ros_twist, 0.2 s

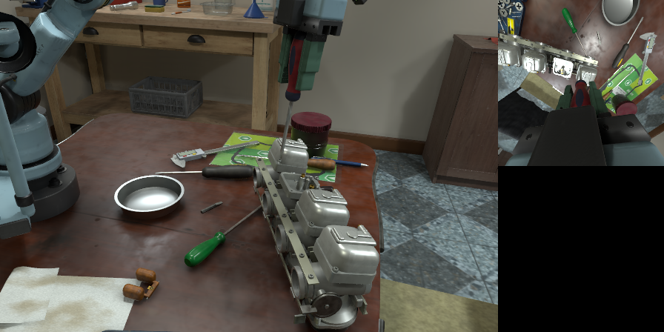R 394 -284 266, -11 2 -99, -8 100 3, 31. Camera 26 -741 424, 47 74 -48, 85 -52 3

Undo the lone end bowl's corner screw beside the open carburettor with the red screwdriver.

twist: {linear: {x: -0.006, y: 0.004, z: -0.019}, angular: {x: 0.11, y: 0.00, z: 1.05}}
gripper: {position: 0.022}
